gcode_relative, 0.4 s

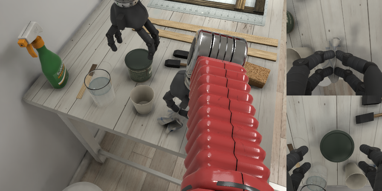R 728 -217 123, 0 0 -100, -100 0 0, 97, tips 18 -57 147, 18 56 147, -18 57 147, -18 -57 147. L 543 -94 87, 19 -18 -97, -96 17 -22, 0, tips 18 8 144, 18 -6 143, -18 -8 144, -18 7 143. Camera 495 198 561, 27 -50 -82, -93 -37 -8

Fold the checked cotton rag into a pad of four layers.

T1 G91 G1 X0.0 Y0.0 Z0.0 A0.0 B0.0 C0.0 S97.5
T2 G91 G1 X-1.4 Y-0.3 Z-1.7 A0.6 B0.4 C0.2 S0.0
